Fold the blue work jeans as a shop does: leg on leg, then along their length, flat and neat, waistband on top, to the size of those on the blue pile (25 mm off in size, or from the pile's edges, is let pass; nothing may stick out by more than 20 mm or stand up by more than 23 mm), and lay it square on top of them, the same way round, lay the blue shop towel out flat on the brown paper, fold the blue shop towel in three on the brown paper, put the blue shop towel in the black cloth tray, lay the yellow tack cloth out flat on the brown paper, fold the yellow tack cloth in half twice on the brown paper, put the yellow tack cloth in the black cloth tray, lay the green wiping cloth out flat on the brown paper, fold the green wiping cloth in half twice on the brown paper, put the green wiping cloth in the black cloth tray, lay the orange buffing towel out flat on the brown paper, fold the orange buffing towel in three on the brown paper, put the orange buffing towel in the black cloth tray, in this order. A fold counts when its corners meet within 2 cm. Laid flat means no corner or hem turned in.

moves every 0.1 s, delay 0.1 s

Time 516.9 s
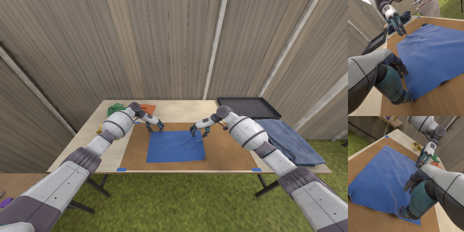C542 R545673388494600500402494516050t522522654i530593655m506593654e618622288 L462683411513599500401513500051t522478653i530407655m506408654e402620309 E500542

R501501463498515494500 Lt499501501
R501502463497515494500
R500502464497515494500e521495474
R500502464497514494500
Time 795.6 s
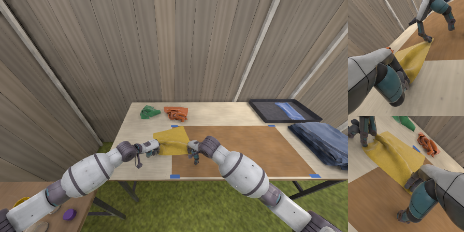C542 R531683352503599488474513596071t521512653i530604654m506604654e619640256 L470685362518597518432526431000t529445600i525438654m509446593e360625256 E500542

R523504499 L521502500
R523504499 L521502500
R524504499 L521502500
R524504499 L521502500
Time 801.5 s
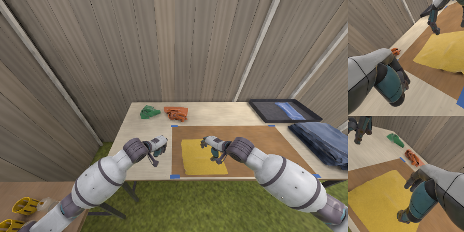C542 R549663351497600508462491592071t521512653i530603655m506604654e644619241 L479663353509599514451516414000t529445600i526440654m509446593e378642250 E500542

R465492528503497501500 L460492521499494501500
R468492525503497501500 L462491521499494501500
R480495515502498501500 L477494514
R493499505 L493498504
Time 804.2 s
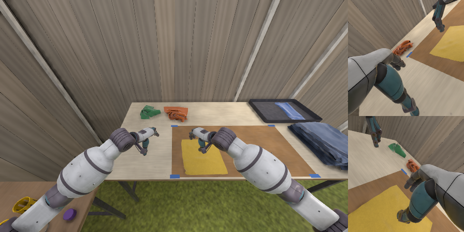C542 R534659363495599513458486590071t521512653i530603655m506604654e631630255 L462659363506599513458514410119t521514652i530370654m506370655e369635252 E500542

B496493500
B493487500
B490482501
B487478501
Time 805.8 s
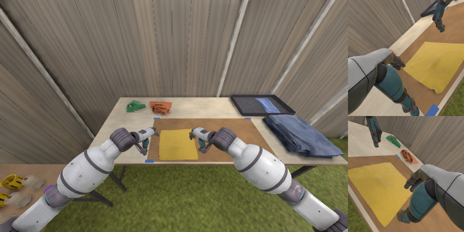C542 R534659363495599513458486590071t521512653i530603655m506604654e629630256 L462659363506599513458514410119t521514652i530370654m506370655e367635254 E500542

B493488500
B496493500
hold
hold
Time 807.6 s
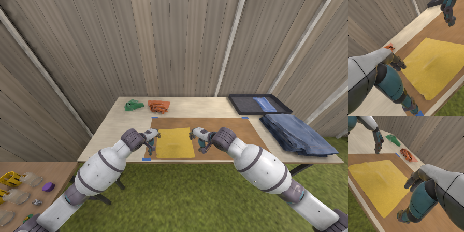C542 R534659363495599513458486590071t521512653i530603655m506604654e631630255 L467667367503600507473508404108t521506654i530379655m506376654e379642255 E500542

L514524512496486502500t500497500i500504500m500505500
L508521507498491502500t500497500i500503500m500505500
L503518502i500501500m500501500
L500516500t500492500i500505500m500502500
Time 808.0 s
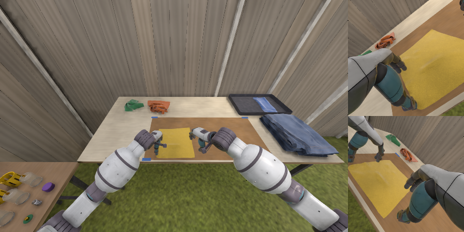C542 R534660363495599512458487590071t521512653i530603655m506604654e630630255 L471677371500600502489502401094t522500654i530387655m506384654e393649259 E500542

L499515499t500499500i500501500m500502500
L500509500t500499500i500501500
Li500498500m500502500
hold
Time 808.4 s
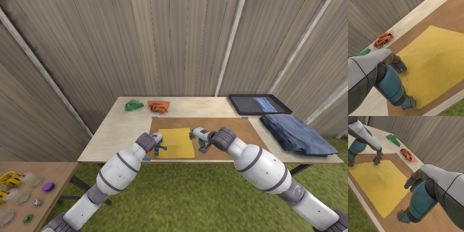C542 R534659363495599513458486590071t521512653i530603655m506604654e631630255 L471682371500600502489502401089t522496654i530389655m506386654e395650257 E500542

hold
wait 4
L500499500
hold
hold
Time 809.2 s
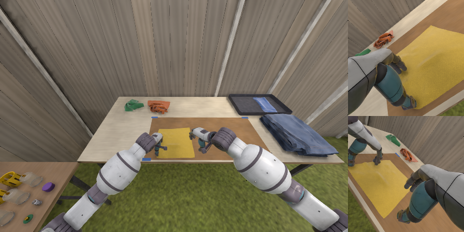C542 R534659363495599513458486590071t521512653i530603655m506604654e631630255 L471682371500600502489502401089t522496654i530388655m506387654e394650257 E500542

hold
L499503499
L499506499
L500508500
L500506500
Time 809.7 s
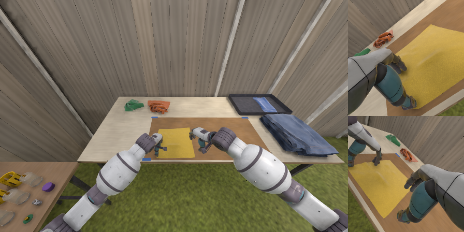C542 R534659363495599513458486590071t521512653i530603655m506604654e631630255 L471684371500600502489502401089t522496654i530388655m506387654e394650256 E500542

L500504499
hold
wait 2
L499503498t500504500i500497500m500498500
L498502497t500508499i500494500m500494500
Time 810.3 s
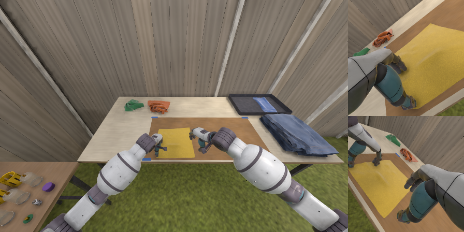C542 R534660363495599512458487590071t521512653i530603655m506604654e631630255 L471684371500600501489501401088t521496654i530387655m506387654e395650256 E500542

L498502497t500513499i500491500m500492500
L499502497t500512499m500493500
Lt501509499m500494500
L499501498
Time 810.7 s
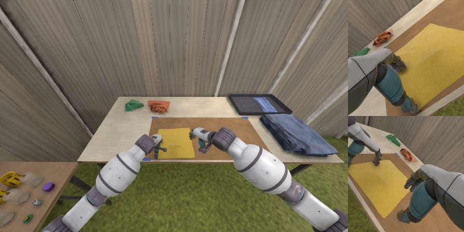C542 R534659363495599513458486590071t521512653i530603655m506604654e631630255 L471684369500600502489502401109t521508653i530378655m506380654e394650255 E500542

Lm500497500
Lm501500500
Lt500498501
Lt500492502i500502500m500502500
Lt500489502i500504501m500502500
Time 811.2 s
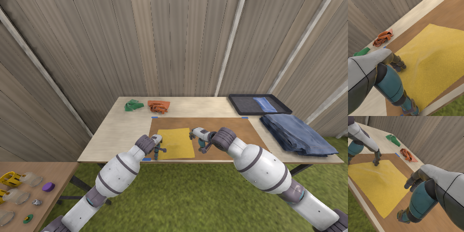C542 R534659363495599513458486590071t521512653i530603655m506604654e631630255 L470685369500600502489502401113t522510653i530378655m506377654e394650255 E500542

Lt500489502i500504501m499503500
L500501500
Lt500503499i500497499m500499500
hold
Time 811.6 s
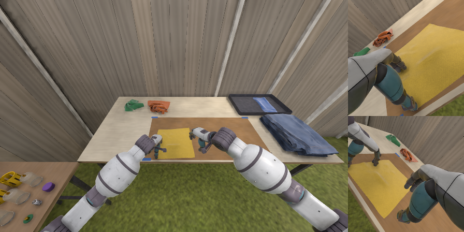C542 R534659363495599513458486590071t521512653i530603655m506604654e631630255 L470684369500600502489502401101t521502654i530382656m506380654e394650255 E500542

L500499500t500505499
L500497500t500504499
L500496500
L500497500t500499500
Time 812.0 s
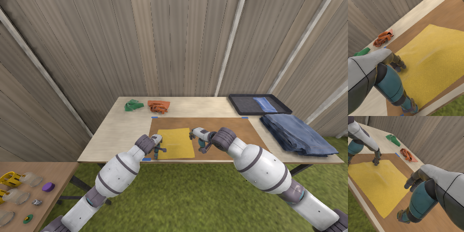C542 R534659363495599513458486590071t521512653i530603655m506604654e631630255 L470684369500600502489502401109t521507653i530378655m506378654e394650255 E500542

L500498500
hold
hold
R497511496495504498500 L496490493497504500500t500498500i500501500m500501500
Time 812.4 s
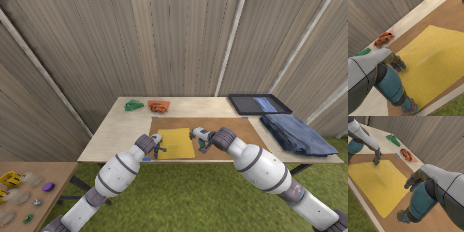C542 R534659363495599513458486590071t521512653i530603655m506604654e631630255 L470683369500600502489502401108t521506653i530378655m506378654e394650255 E500542

R494522491489507496500t500499501i500502500m500501501 L493479486495509501500t500494500i500504500m500504500
R492526490487508495500 L491475484494511501500t500492500i500508500m500508500e475483510
R493524491488508495500t500499500m500501500 L491478484494510501500t500490500i500510500m500510500
R496515494493505497500 L495485490495506501500t500489500i500511500m500511500
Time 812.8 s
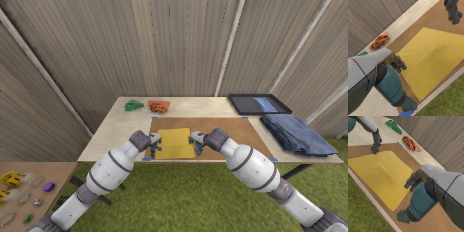C542 R532668359500600498467502594073t521511654i530605655m506605655e625634258 L468675363498600496477496403095t521500653i530384655m506384654e387646257 E500542

Lt500494500i500505500m500505500
L501499499t500495500i500505500m500505500
Li500501500m500501500
Lt500492500i500505500m500503500
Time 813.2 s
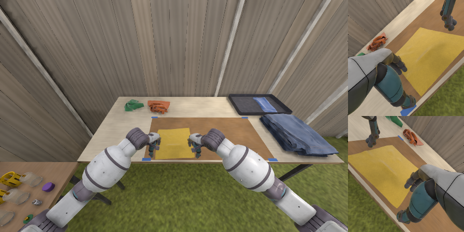C542 R531671358502600494470506595074t521511653i530605655m506605654e622636259 L466672361497600493473493404079t521491653i530393655m506392654e383643259 E500542

Lt500498500i500502500
R499500500499500500500 Lt500496500i500503500m500502500
R499500501 L500501501t500502500i500499500m500502500
hold
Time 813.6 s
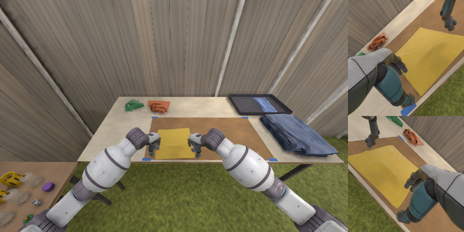C542 R531671358502600493470507595074t521511653i530605655m506605654e622636260 L467672361498600493473492404072t521487653i530396655m506394655e384643259 E500542

Li500499500
hold
R500500499
hold
hold
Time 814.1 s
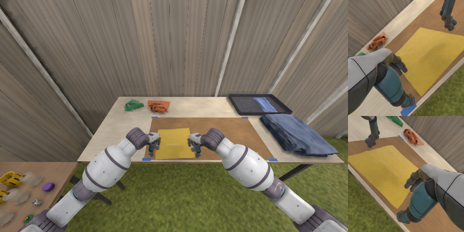C542 R531671358502600493470507595074t521511653i530605655m506605654e622636260 L467672361498600493473492404073t521488653i530395655m506395655e384643259 E500542

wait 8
R498506498499502500500 L503504494499498500500
R497511496498505499500 L506509488498497500500
R497513495497506499500 L508512485497496500500
R497512496497506499500 L508511486497496501500
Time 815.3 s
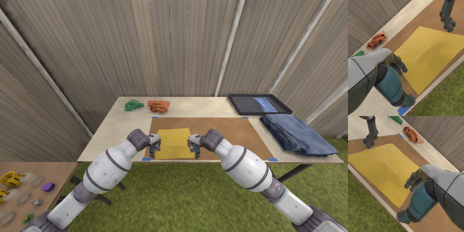C542 R531673357502600491473509596074t521511653i530605655m506605654e620638259 L468674358498600491476491403073t521488653i530395655m506395655e385645257 E500542

R497513495497506499500 L509511486497496501500
R497513495498506499500 L508510486497497501500
R498510497 L505508491
R499507499499501500500 L501507497
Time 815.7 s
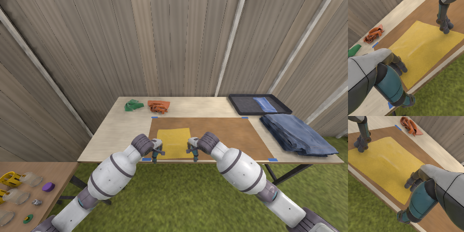C542 R529679355502599487482513598074t521511653i530605655m506605654e616641258 L471679352498599487482486403073t521488653i530395655m506395655e388648254 E500542

R500505500 L500506500
R500505500 L500506500
R500505500 L500505500
R500505500 L500505500
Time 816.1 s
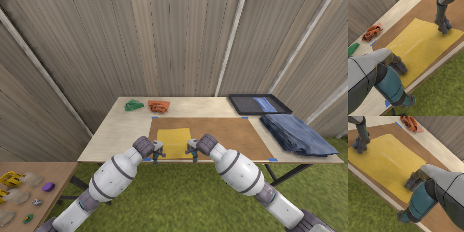C542 R529681354502599486483514598074t521511653i530605655m506605654e615642257 L472682351497599486482486403073t521488653i530395655m506395655e389648253 E500542

hold
R500501500 L500502500500499500500
hold
Lm500499500
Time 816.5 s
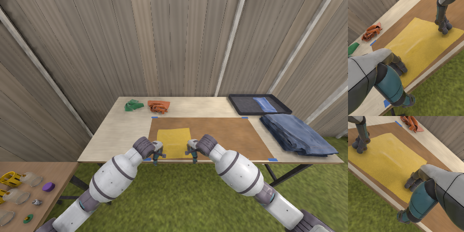C542 R529683354502599486483514598074t521511653i530605655m506605654e615642257 L472683352497599487482486403073t521488653i530395655m506396654e389648253 E500542

Ri499500500 L500502499
R500501496 L500502496m499499500
R500501491 L500502493
R500501489 L500502491
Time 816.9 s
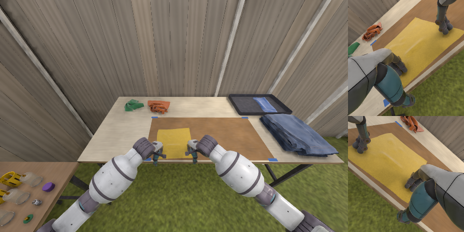C542 R529683353502599486483514598074t521511653i529606655m506605654e615642256 L472683351498599487483487402074t521488653i530394655m506395654e389649252 E500542

R500501489 L500502491
R500501489i501498499 L499502492i500502500
R500501489 L499502492m501500501
R500501490 L500502491
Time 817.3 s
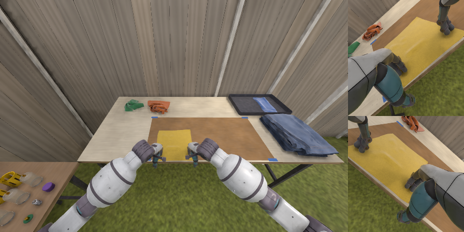C542 R529683348502599487483514598073t521511653i530605654m506605654e617642253 L472683347498599487483487402074t521489653i530394654m505394654e388649249 E500542

R500500489 L500502491i501502500
R500500489i500501500 L500502491
R501501490i500501501 L500502491i500499500m500501500
R500501490 L500502492i500499500
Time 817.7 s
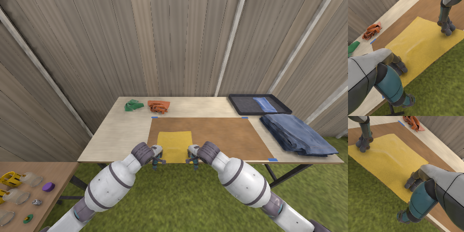C542 R529683344502599486483514598073t521511653i530604654m506605654e618642250 L472683344497599487482487402073t521489653i530396654m506394655e387649247 E500542

R500501490 L499502492
R500501490 L499502491
R500501490e505497496 L499502492m500501501
R500501493 L500502495
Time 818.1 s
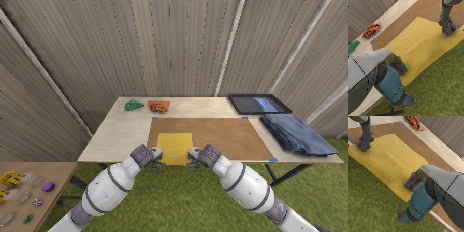C542 R529683339502599487483514598074t521511653i530606655m506605654e619642247 L472683340497599487482487402073t521489653i530395654m506395654e386649244 E500542

hold
hold
hold
Ri499499500
hold
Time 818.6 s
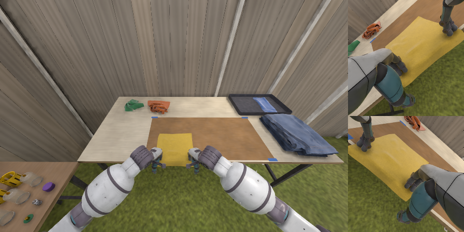C542 R529683338502599486483514598074t521511653i529605655m506605654e620641246 L472683340497599487483487402073t521489653i530395654m506396655e386649244 E500542

hold
Ri500499500 Lm500499500
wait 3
Li499500500
hold
R500499500i501499500 L500500500
R500497500 L500498500
R500495501 L500495500m500499500
R500494500i500501500 L499494501
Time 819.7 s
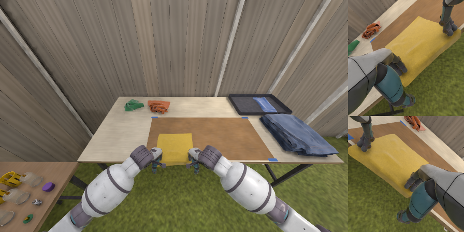C542 R529682338502599486483514598073t521511653i530604655m506605654e620641246 L472682339497599486482486403073t521489653i529395654m506395655e386649244 E500542

hold
R500499500 Lm500501500
hold
hold
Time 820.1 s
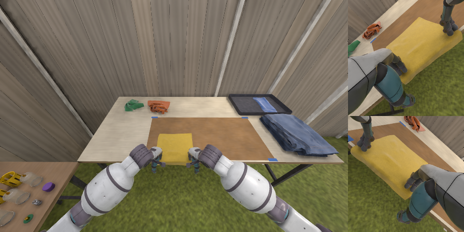C542 R529681338502599486483514598074t521511653i530605655m506605654e621641247 L471681340497599486482486403073t521489653i529395654m506395655e386648244 E500542

hold
hold
L501500499
R501501500
